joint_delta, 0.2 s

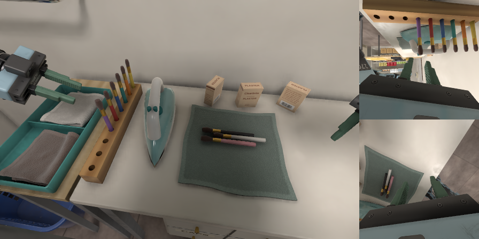R joints 139 62 -94 121 -75 96 -69, 420 -285 1011, 0 0 -100, -79 -62 0, 56. L joints 130 81 -101 104 146 -62 91, 479 311 1018, 16 -84 -52, 97 3 26, 31. Torso joints 384. Base. Head 9 49. Camera 200 12 1284, 65 10 -75, 15 -99 0

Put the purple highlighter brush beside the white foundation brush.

L469506489488524512510500 E501500
